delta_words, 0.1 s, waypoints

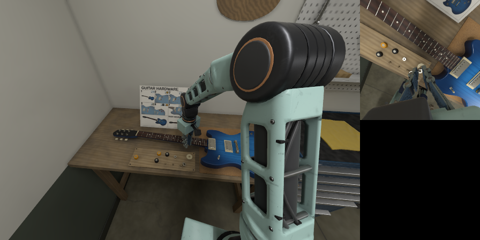R 41 562 434, 0 100 0, 77 0 64, 14. Base. Head 15 42. Camera 687, 0 67 74, 100 0 0

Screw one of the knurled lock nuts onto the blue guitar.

R right 56 up 9 away 9 tipaway 0 close 4 B500500500 E498500
